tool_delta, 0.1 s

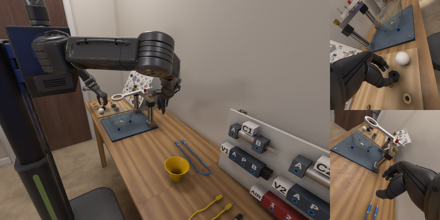R -11 375 770, 0 100 0, -30 0 95, 38, tips 12 14 105, 18 65 106, 4 64 106, -11 66 103, -23 67 92. L -484 534 1187, 0 100 0, -94 0 33, 27, tips 13 -19 105, 20 -59 106, 5 -59 105, -8 -34 55, -18 -32 50. Base. Camera 590, 1 44 90, 100 -2 0

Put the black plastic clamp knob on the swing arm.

R500500500500500500501t500499500i500500500m500500500r500500500l500501500 L500500500500500500521t500511500i500489500m500489500r500500500l500500500 B500500500
